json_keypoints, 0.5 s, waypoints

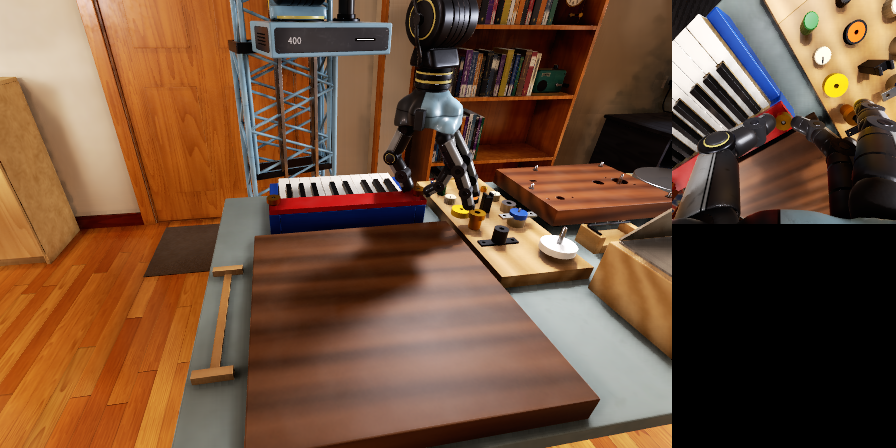R 629 29 56, 0 1 -100, 79 62 1, 19, tips 0 -23 175, 30 99 175, 0 19 177, -30 99 175. Camera 1136 -387 337, -78 37 -51, 42 91 1
{"arm": {"points": [629.2, 28.0, 175.7, 614.0, 16.9, 55.5, 644.8, 40.9, 55.8], "thumb": [0.0, -22.9, 174.9], "index": [30.3, 99.2, 175.0], "middle": [0.0, 19.4, 177.4], "ring": [-30.3, 99.1, 175.0]}}

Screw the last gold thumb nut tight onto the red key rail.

{"arm": {"points": [629.6, 28.3, 174.4, 618.4, 32.9, 54.4, 641.0, 24.5, 54.4], "thumb": [0.0, -3.7, 166.7], "index": [30.3, 99.0, 175.1], "middle": [0.0, -9.8, 163.3], "ring": [-30.3, 98.8, 175.1]}}
